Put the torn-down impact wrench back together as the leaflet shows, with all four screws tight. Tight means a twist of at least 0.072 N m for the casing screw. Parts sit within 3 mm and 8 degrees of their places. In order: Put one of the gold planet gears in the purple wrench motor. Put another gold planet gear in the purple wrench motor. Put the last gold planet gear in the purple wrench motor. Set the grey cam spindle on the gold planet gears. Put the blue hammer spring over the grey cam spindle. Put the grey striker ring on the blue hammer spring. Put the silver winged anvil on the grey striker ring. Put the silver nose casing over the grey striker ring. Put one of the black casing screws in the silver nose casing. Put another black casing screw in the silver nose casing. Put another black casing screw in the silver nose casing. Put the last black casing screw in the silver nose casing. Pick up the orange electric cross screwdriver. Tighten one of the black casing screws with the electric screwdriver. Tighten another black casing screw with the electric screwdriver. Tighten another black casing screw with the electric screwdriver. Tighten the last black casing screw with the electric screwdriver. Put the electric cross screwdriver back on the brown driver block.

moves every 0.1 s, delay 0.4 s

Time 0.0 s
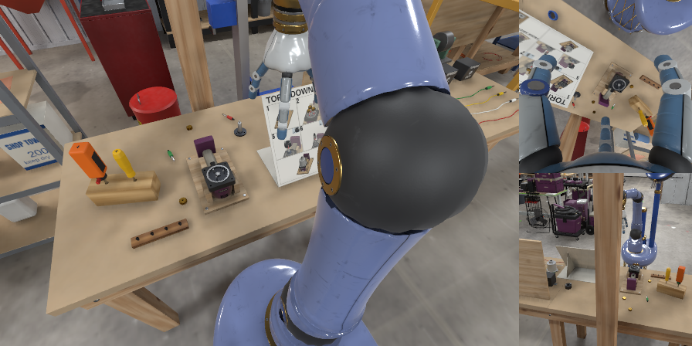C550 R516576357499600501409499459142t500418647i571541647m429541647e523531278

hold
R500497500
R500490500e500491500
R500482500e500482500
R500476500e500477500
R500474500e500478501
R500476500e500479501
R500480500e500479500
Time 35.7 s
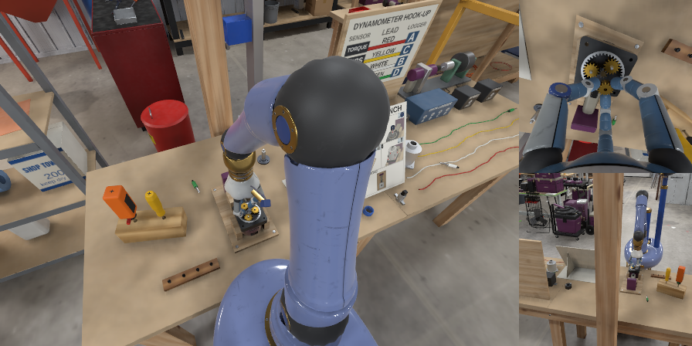C550 R492654345499600502403499477019t500482646i515509647m485509646e515534294

Ri489493494m510495495
hold
hold
Rt500505498i493496497m507497497
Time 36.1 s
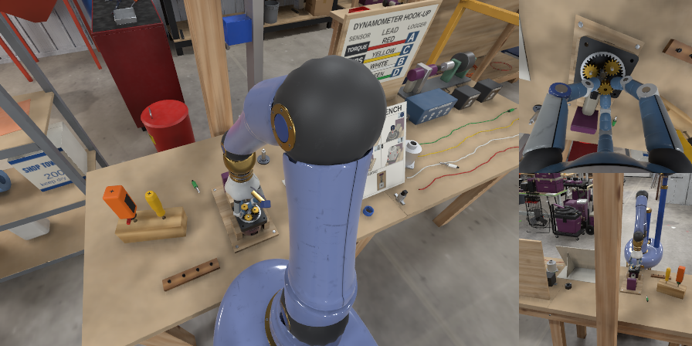C550 R492655345499600502403499477019t500482646i515509647m485509646e515534295

Rt500501499i498499499m502499499
Rt500499500i500501500m499500500
Rt500498500i501501500m499500500
Rt500498501i502501500m498501500
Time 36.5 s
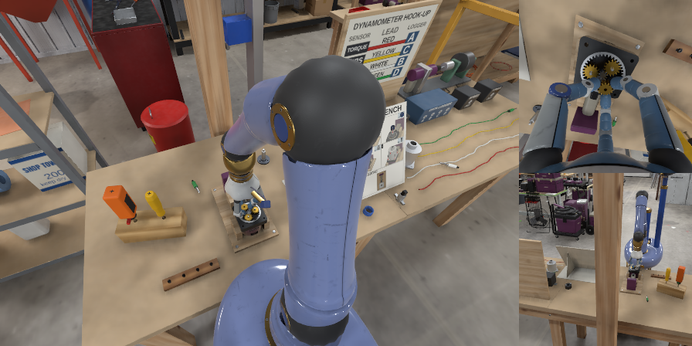C550 R492655346499600502403500477019t500482646i515509647m485509646e515534295

Rt500497501m498501500
Rt500497501
Rt500496501
Rt500497500i502501500
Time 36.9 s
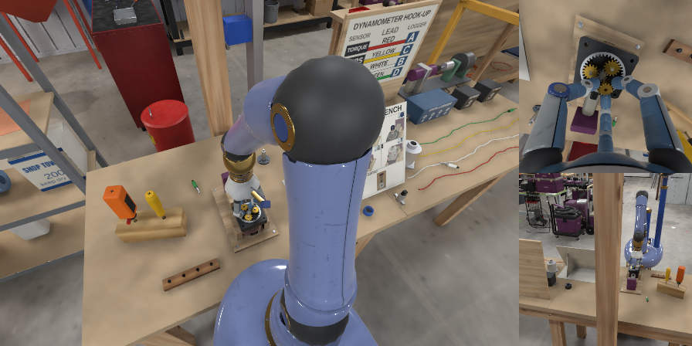C550 R492655345499600502403500477022t500482645i516510647m483510646e515534295

hold
R501500500
R501497500
R501491500t500497501
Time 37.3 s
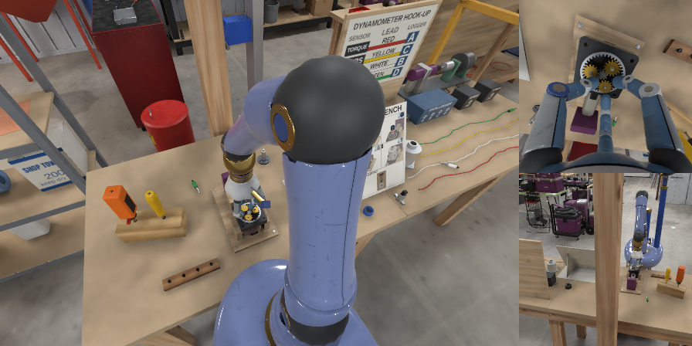C550 R492655345499600502403499477025t500480646i518510647m482511646e515534295

R501481499t500499501
R501477499m499500500
R500485499
hold
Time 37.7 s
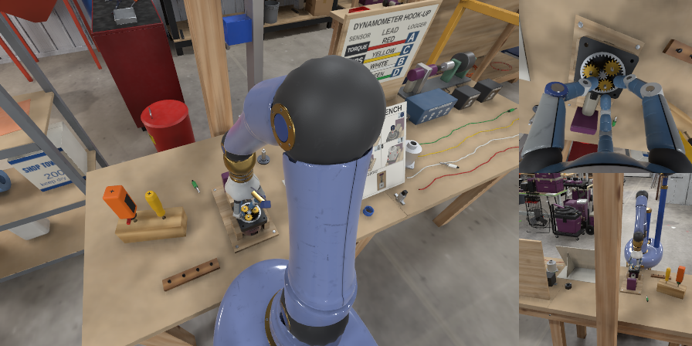C550 R492655345499600501403499477028t500478646i519511647m481511646e515534295

hold
Ri500500499
R501500504
R504499516500501500500
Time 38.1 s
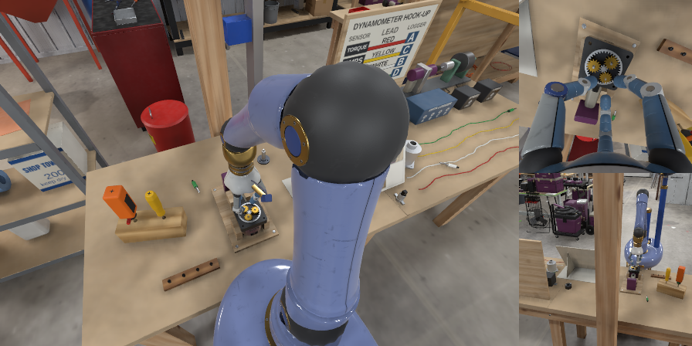C550 R492647345499600502403499477029t500477646i520511647m481511646e517533289

R507498531500503500500t500496500i504502500m496502500
R510499545500505500500t500495500
R511500555500506500500t500496500
R513500562500508500500i502501500m498501500
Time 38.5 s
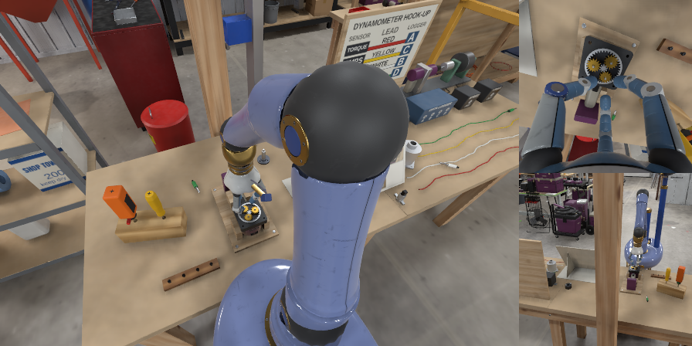C550 R492647346499600502403499477029t500477646i519511646m481511646e517533290

R513502565501509500500
R514507565501510500500
R514512565501510500500
R513516565502509500500
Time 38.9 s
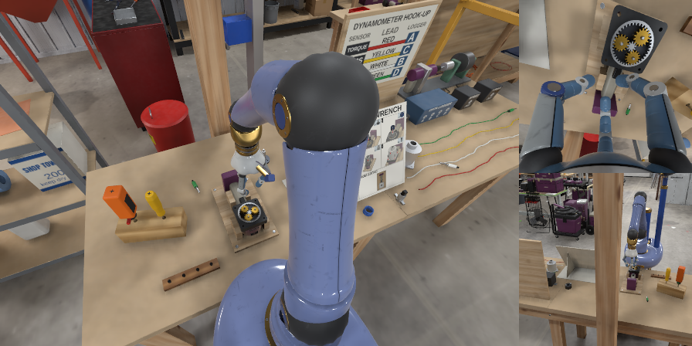C550 R496647363499600501401499483037t500473647i523513646m477513647e516537302

R512517562502508500500
R510516556502507500500
R508516546501506500500
R506517534501504500500
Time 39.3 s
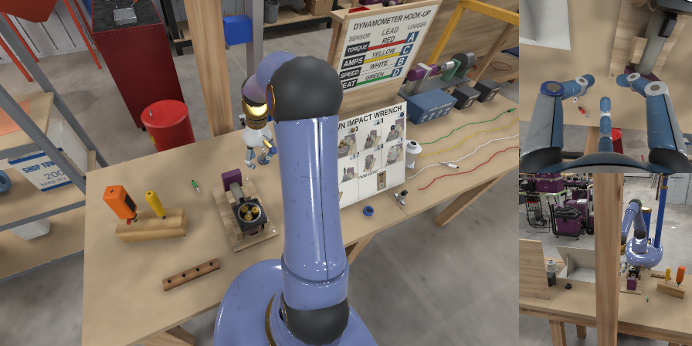C550 R501649390499600500400499497038t500473647i524513646m476513647e514547322

R504515522502502500500
R501508510
hold
R499500500
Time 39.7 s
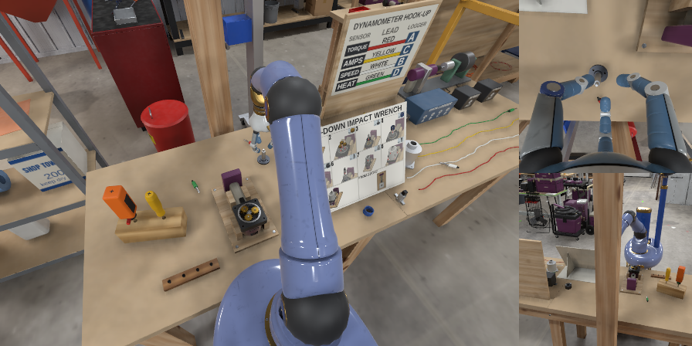C550 R506656412499600500400499507038t500473647i524514646m476513647e514564340

R500500500
R500500500500496500500
R500502500500483500500
R500504501500471500500
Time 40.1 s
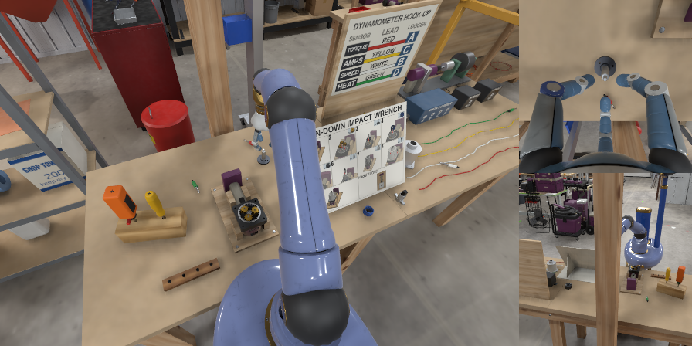C550 R507660418500600502400499509038t500473647i524514646m476513647e514570344

R500504501500465500500
R501504501500464500500
R501504501500464500500
R501506502500469500500
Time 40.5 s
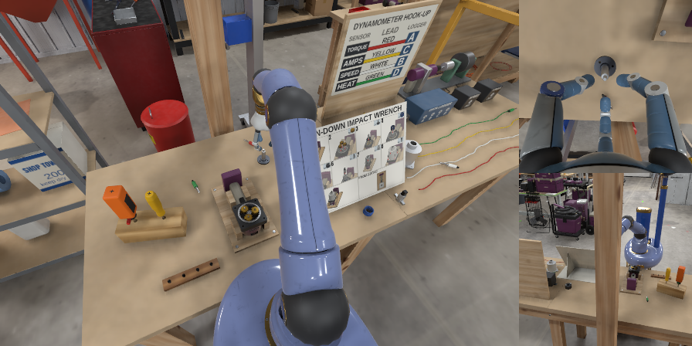C550 R507661419499600502400499499038t500473647i524514646m476513647e515571344

R500511501500482500500
R499515500
R500516500
R501517501500500500500
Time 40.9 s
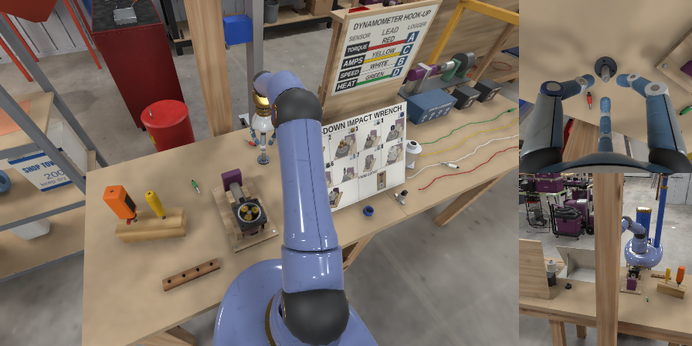C550 R507663421499600501414499449038t500473647i524513646m476513647e518572345

R501517501
R500515500
R500510499
R500505499t500504500i497498500m503498500
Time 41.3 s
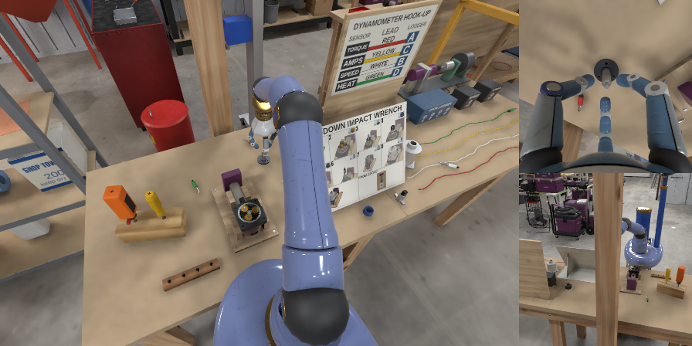C550 R507668421499600500423499436038t500473647i524513646m476513647e519575347

Rt500505500i496498500m504498500
Rt500505500i496498500m504498500
R500500500t500505500i496498500m504498500
Rt500505500i496498500m504498500
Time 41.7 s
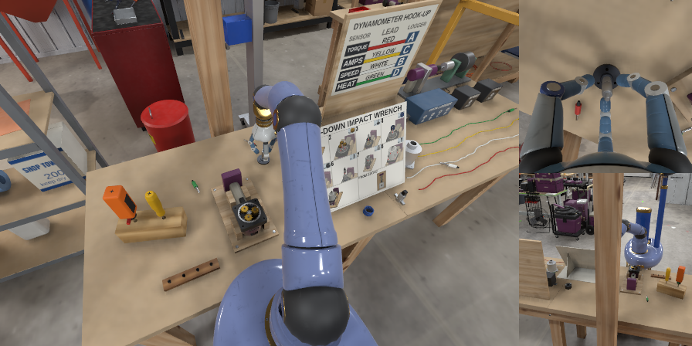C550 R507674421499600500423499436038t500473647i524513646m476513647e519578349

Rt500505500i496498500m504498500
Rt500505500i496498500m504498500
Rt500505500i496497500m504497500
Rt500505500i496497500m504497500
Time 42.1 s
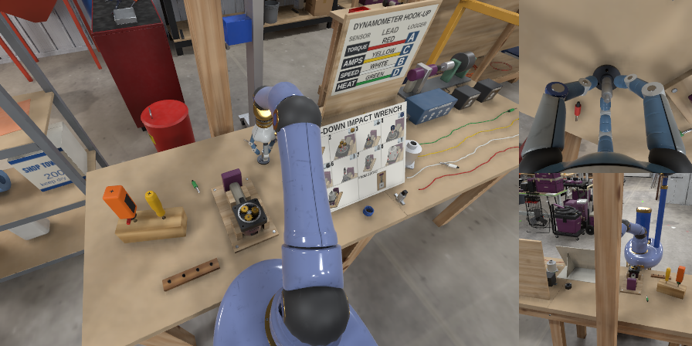C550 R507675421499600501423499436028t500479646i520511646m480511647e519578349

Rt500505500i496497500m504497500
Rt500505500i500500499m505498500
Rt500499500m505498500
Rt500506497i491495496m508496496
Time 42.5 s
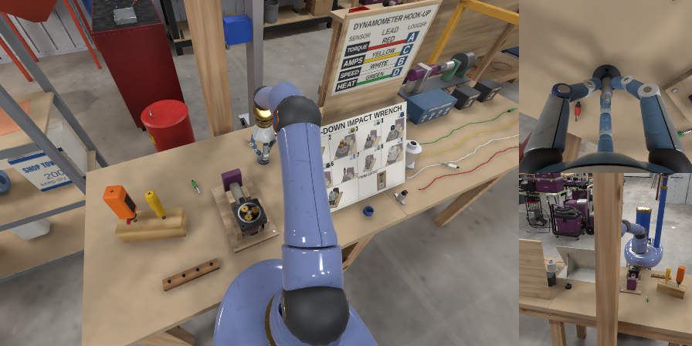C550 R507675421499600501423499436018t500485647i515509647m485509647e519578349

Rt500513493i481489490m515491490
Rt500516491i478488488m518489487
hold
R500498500i480489488m518491488
R500495500
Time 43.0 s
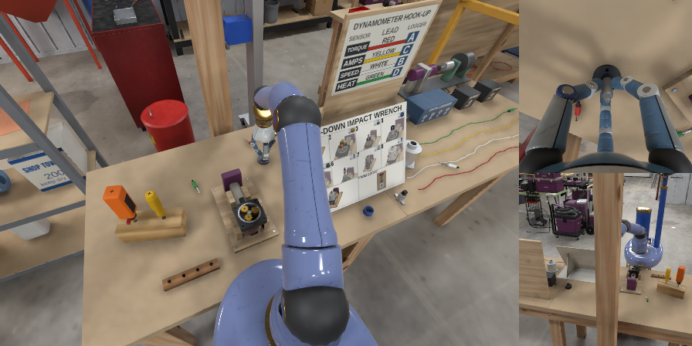C550 R507675421499600501423499436012t500487647i515508646m489507647e519578349

R501489499i481488488
R501478499
R501473499
R500481500t500516491i479487486m519490486
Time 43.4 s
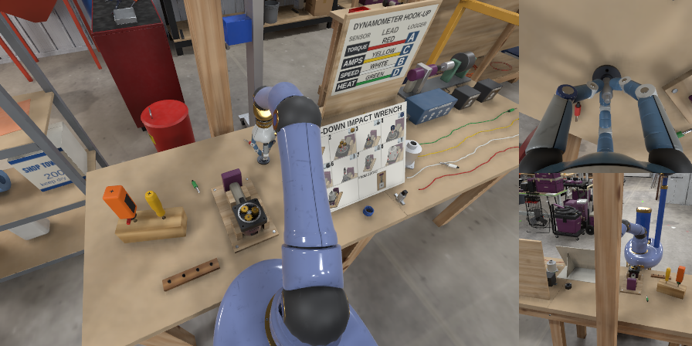C550 R507675421499600500423499436009t500489646i513508646m489505646e519578348

Rt500518489i476485484m522488484
Rt500520488i474484482m524487482
Ri474484481
R499496498500501500500
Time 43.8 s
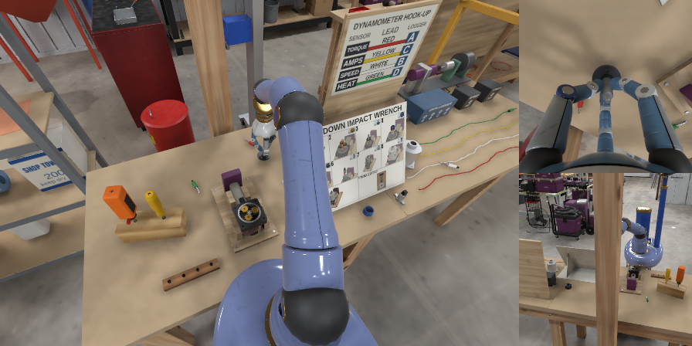C550 R507667421499600501423499436009t500489646i513508646m489506646e519574347

R497485494500504500500
R493471489500508500500
R490458482500514500500
R488451475499520501500
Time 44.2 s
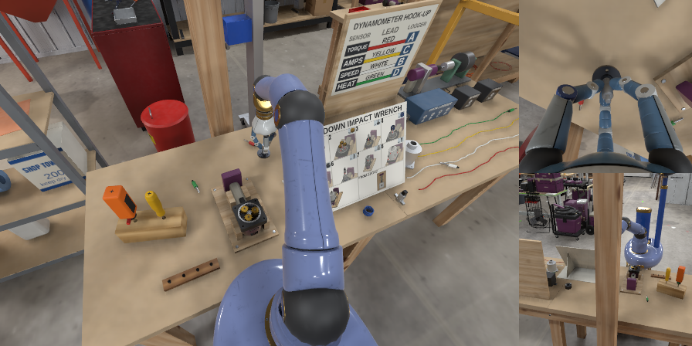C550 R507666421499600501423499436009t500489646i513508646m490505646e519574346

R488455463498527501500
R489466453498531500500
R490481443498533500500
R490493436498533500500
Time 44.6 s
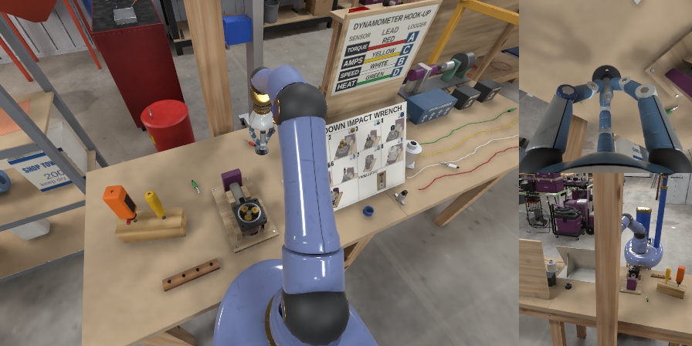C550 R505655417499600501416500445009t500489646i513508646m490505646e518566341

R490499432497533500500
R491500431497533499500
R494500432497531499500
R497500435498528500500
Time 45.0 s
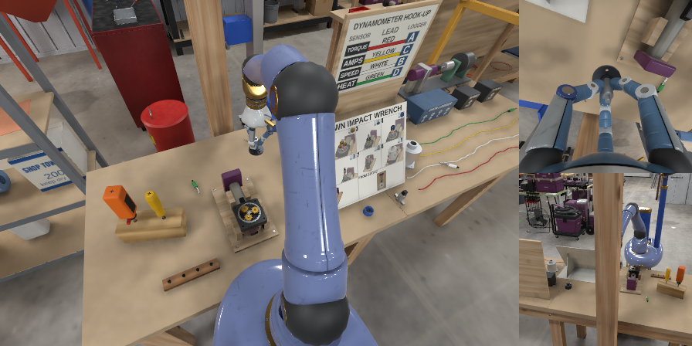C550 R500641397498600501401498485009t500489646i513508646m490505646e516549324

R499500441498523500500
R499502449498517499500
R499504461498512499500t501520488i474483481m525488482
R500506473498507500500
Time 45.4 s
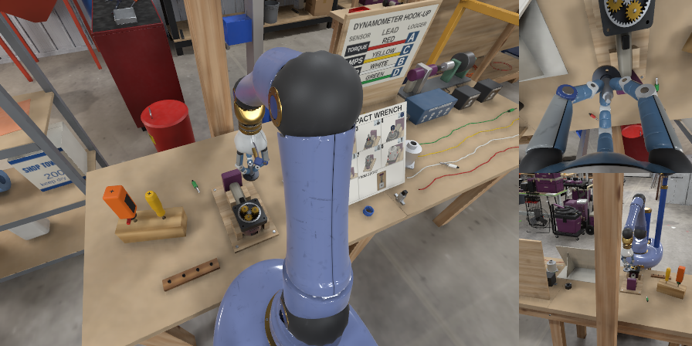C550 R496641367499600500405499531009t500489646i513508646m490505646e515537304

R500509486498503500500
R500510495
R500506499
hold
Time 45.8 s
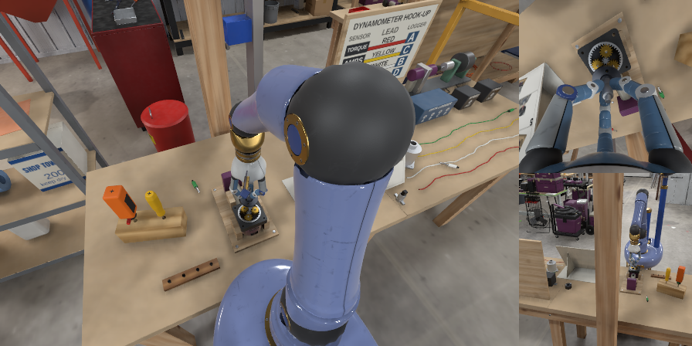C550 R495642346499600499417500555009t500489646i513507646m490505646e518533288

hold
R500500500
R500501500
R500502499
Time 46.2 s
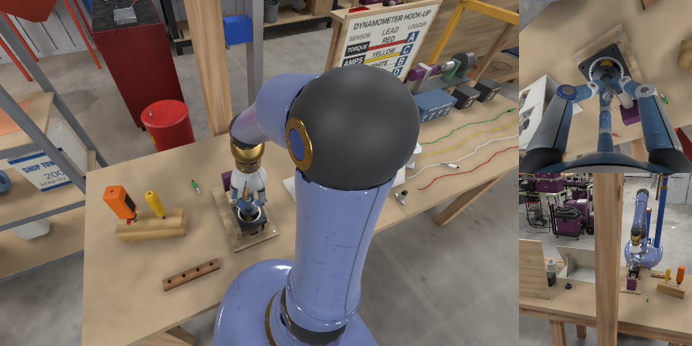C550 R495646341499600498418501557009t500489646i513507646m490505646e518533287

R500504500
R499505500
R500505500
R500505500
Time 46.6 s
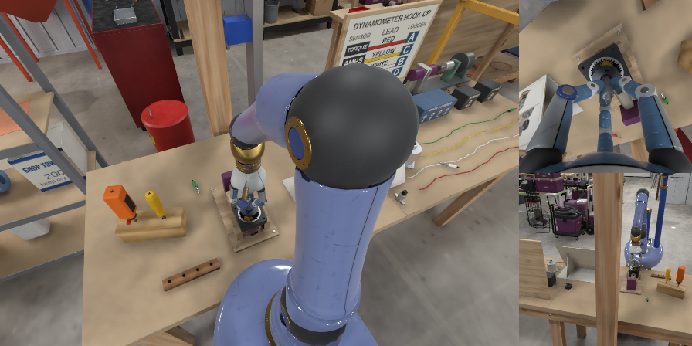C550 R495646342499600498418501557009t500489646i513507646m490505646e518533288

R500499500t501520488m525489483
hold
hold
hold
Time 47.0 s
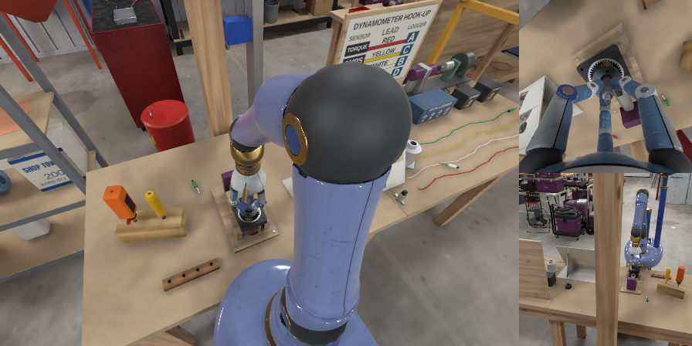C550 R495648342499600498418501557009t500489646i513507646m490505646e517533289

hold
hold
hold
R501500499
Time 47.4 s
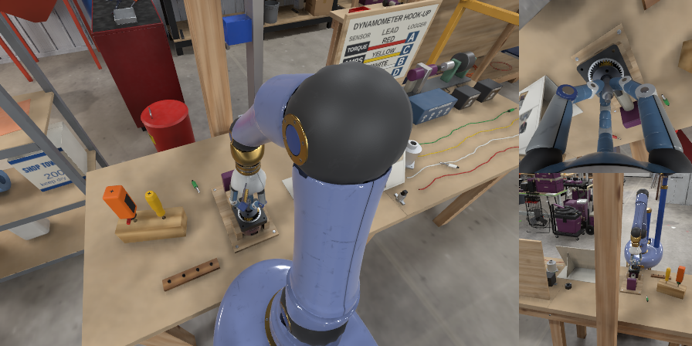C550 R495648342499600498418501557009t500489646i514507646m490505646e517533289

hold
R501500499
R501500499t501520488
R500501499t501520488
R500502500t501520488
R500503500t501520488m524489483
R500504500t501520488
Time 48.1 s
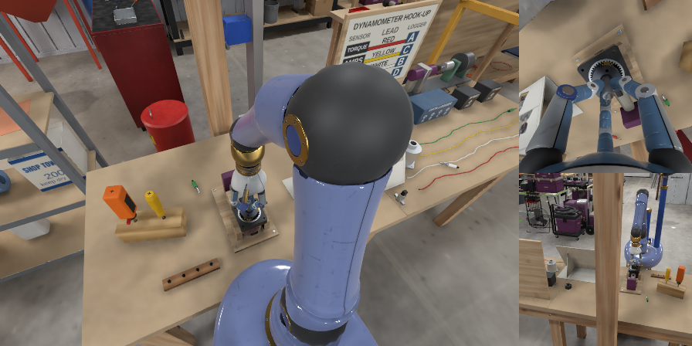C550 R495648341499600498418501557009t500489646i514507646m490506646e517533289

Rt501520488
Rt501520488
R500499500t501520488
Rt501520488
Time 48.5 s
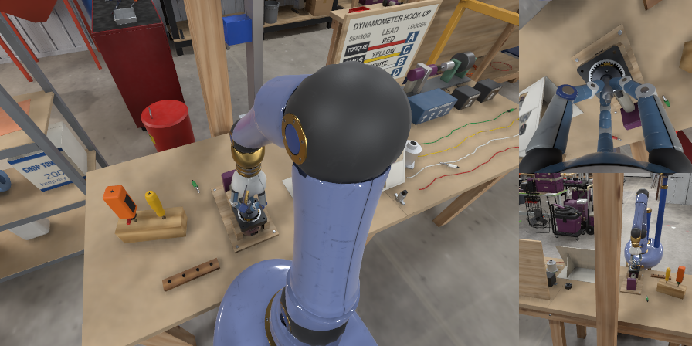C550 R495649341499600498418501557009t500489646i514507646m490506646e517533289

Rt501520488
Rt502520488
Rt502520488
Rt502520488
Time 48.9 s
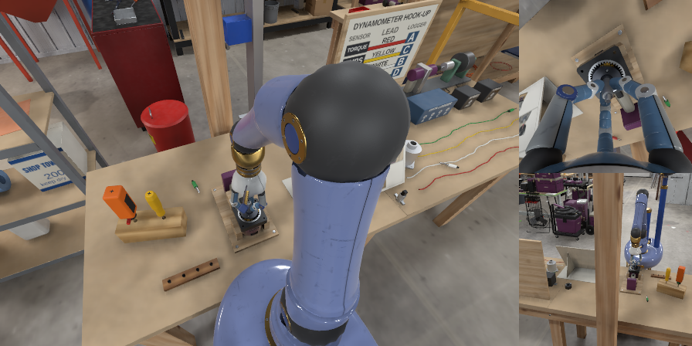C550 R495649341499600498418501557009t500489646i514507646m490506646e517533289

R500500500t501510495i486491492m513494493
Rt500499500i499500500m501500500
Ri501500500m499500500
Rt500499500i501501500m499501500
Rt500499499i501501499m499501499
Rt500498499i502501499m498502499
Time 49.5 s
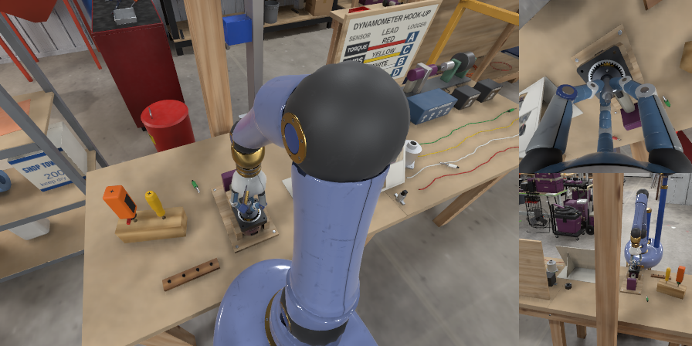C550 R495649341499600498418501557010t500489646i514507647m490506646e517533290

Rt500490500i507504500m492505500
Rt500489500i507505500m491506500
Rt500492501i504503500m493504501
hold
R500498499
R500495499
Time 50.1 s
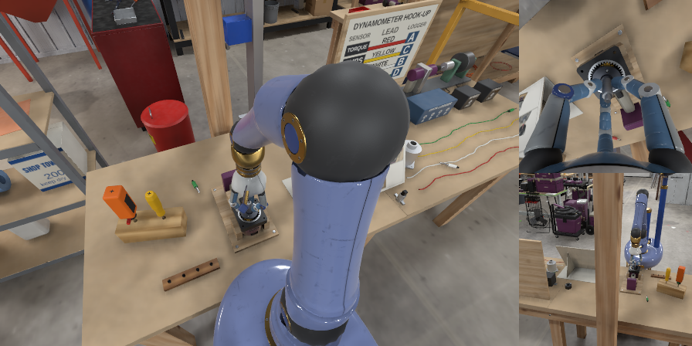C550 R495649341499600498418501557018t500484646i517509646m486508645e517533290

R500488500
R499480501
R499480501
hold
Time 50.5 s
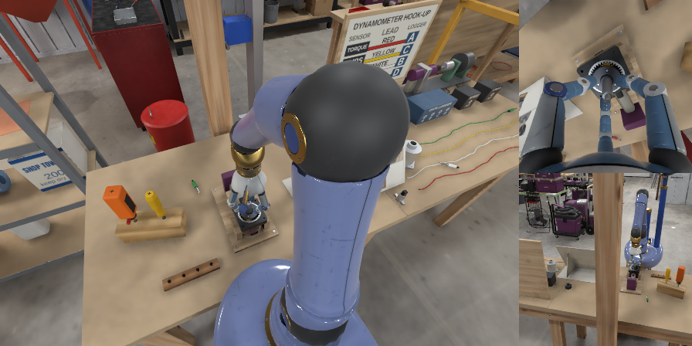C550 R495649341499600498418501557033t500476647i522513646m479512646e517533289

R500498500
hold
hold
R513497499500501500500
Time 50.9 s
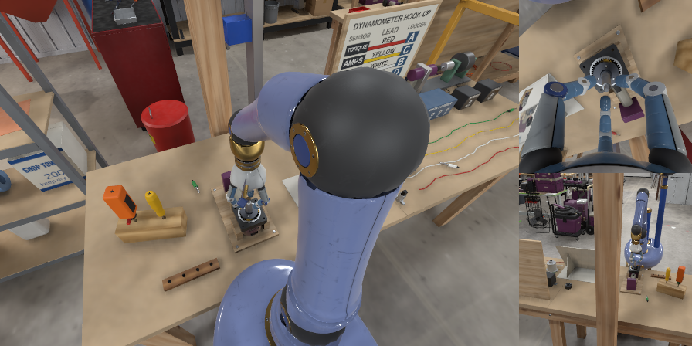C550 R494642341499600498418500557033t500476647i522513646m479512646e519532285

R527494497500503500500t500497500i502501500m497502500
R541491494500505500500t500493500i505503500m494504500
R550489492501506500500
R557487491501507499500
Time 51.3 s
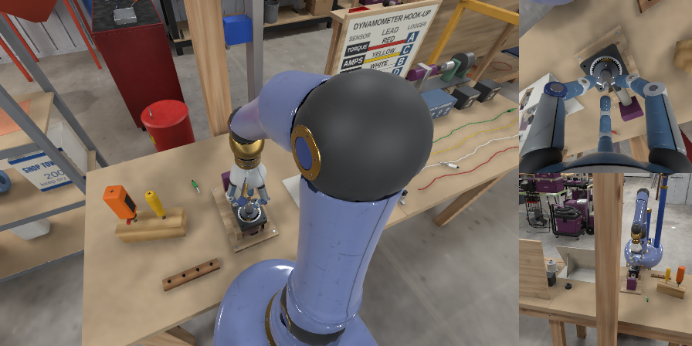C550 R495642341499600498418501557033t500476647i522513646m479512646e519532285

R562487492500509499500
R563489494500510498500
R563493497500511498500
R561505504500511498500
